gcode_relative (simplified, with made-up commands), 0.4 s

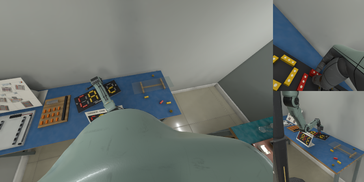R 730 227 41, 2 0 -100, 97 23 2, 2, tips 20 40 149, 21 69 151, 8 53 80, -13 50 72. Base. Camera 95 -18 863, 50 -14 -86, -26 -96 0

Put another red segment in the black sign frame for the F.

G91 G1 X-0.3 Y-0.9 Z-1.8 A0.0 B0.0 C0.0 S0.0
